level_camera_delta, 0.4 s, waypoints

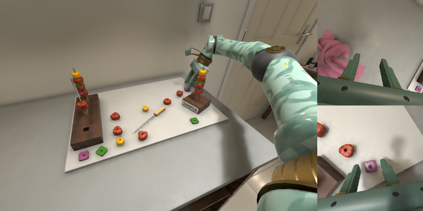R 154 353 623, -43 90 -2, -7 0 100, 44. L -548 152 97, -28 90 32, 74 -1 67, 44. Base. Head -37 39. Camera 402, 0 62 78, 100 0 0

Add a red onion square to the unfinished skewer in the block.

R499522499500497500500 L500500500
